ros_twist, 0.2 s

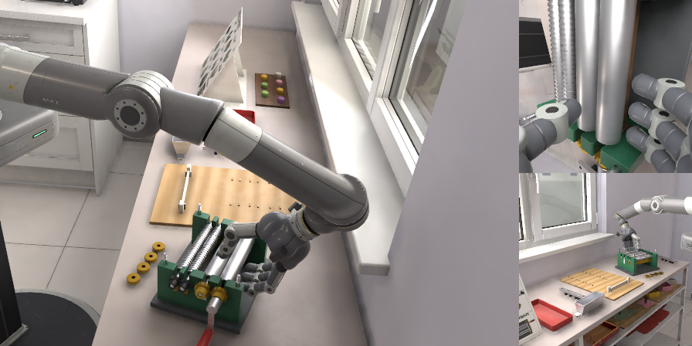R 635 138 113, -64 -11 -76, 75 13 -64, 48, tips 0 -37 175, 30 34 178, 0 34 178, -30 35 178. Base. Camera 961 -597 858, -32 78 -54, 89 44 10

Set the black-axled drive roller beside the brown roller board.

twist: {linear: {x: 0.000, y: 0.000, z: -0.007}, angular: {x: 0.00, y: 0.00, z: 0.00}}
gripper: {position: 0.047}
thumb: {thumb_x: 0.000, thumb_y: 0.000, thumb_z: 0.000}
index: {index_x: 0.000, index_y: 0.000, index_z: 0.000}
middle: {middle_x: 0.000, middle_y: 0.000, middle_z: 0.000}
ring: {ring_x: 0.000, ring_y: 0.000, ring_z: 0.000}
cmd_vel: {linear: {x: 0.000, y: 0.000}, angular: {z: 0.00}}
